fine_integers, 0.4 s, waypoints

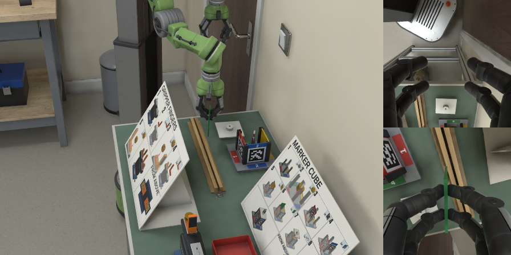R 319 -422 949, 1 0 -100, -97 -24 -1, 0, tips 19 -8 146, 18 6 146, -18 5 146, -18 -8 146. L 227 -37 1041, 0 0 -100, 88 47 0, 49, tips 18 33 146, 18 -33 146, -18 -33 146, -18 33 146. Base. Camera 697 -1882 2025, -23 76 -60, 95 30 2
31859,-42197,94924,-24737,19306,-61,0,1872,-776,14557,1842,590,14570,-1842,536,14589,-1842,-838,14568,22677,-3657,104145,-16170,-26935,7,4940,1842,3259,14645,1842,-3281,14636,-1842,-3281,14637,-1842,3282,14636,0,0,0

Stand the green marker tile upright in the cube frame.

36447,-41052,99342,-19313,24752,59,0,1868,1263,13394,1842,-2306,12772,-1842,-2407,12738,-1842,2064,12825,22677,-3652,104140,-16169,-26934,8,4934,1842,3270,14643,1842,-3313,14642,-1842,-3313,14642,-1842,3315,14641,4,-2,0
